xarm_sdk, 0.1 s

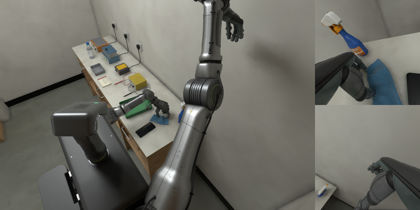R 699 122 1628, 0 0 -100, 100 0 0, 114, tips 18 -13 147, 25 124 148, 5 125 149, -15 125 145, -33 123 122. L 602 421 868, 0 0 -100, -71 70 0, 35, tips 18 -20 148, 18 -93 149, 8 -52 87, -11 -48 77, -25 -46 69. Camera 76 -340 2038, 35 57 -74, 83 -56 -3
right.set_servo_cartesian([699.0, 121.6, 1627.5, -179.9, 0.1, 90.0])
right.set_gripper_position(850)
right.move_thumb(17.7, -12.7, 147.0)
right.move_index(25.1, 124.1, 148.4)
right.move_middle(4.7, 124.6, 149.1)
right.move_ring(-14.9, 125.1, 144.7)
right.move_little(-33.4, 123.0, 122.4)
left.set_servo_cartesian([601.9, 420.9, 867.9, -179.9, 0.1, -134.4])
left.set_gripper_position(261)
left.move_thumb(17.7, -19.5, 148.0)
left.move_index(17.7, -93.1, 149.4)
left.move_middle(7.7, -51.7, 86.6)
left.move_ring(-11.5, -47.7, 77.2)
left.move_little(-25.5, -46.3, 69.3)

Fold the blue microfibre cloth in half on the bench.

right.set_servo_cartesian([699.3, 121.7, 1627.2, -179.9, 0.1, 90.0])
right.move_thumb(17.7, -12.6, 147.0)
left.set_servo_cartesian([601.9, 420.7, 866.3, -179.6, 0.0, -134.4])
left.set_gripper_position(300)
left.move_thumb(17.9, -20.9, 147.2)
left.move_index(22.7, -108.1, 149.4)
left.move_middle(7.7, -51.7, 86.3)
left.move_ring(-11.5, -47.5, 77.3)
left.move_little(-25.2, -46.3, 69.3)
